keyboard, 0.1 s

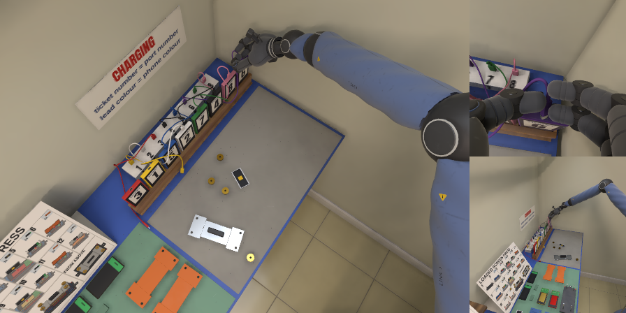R 20 866 706, -58 69 43, 50 -13 86, 1, tips 0 -13 158, 15 9 159, -15 12 161. Base. Camera 1880, 1 94 35, 100 -1 0

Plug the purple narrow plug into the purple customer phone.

> d1 r2 i2 e4 j2 x1
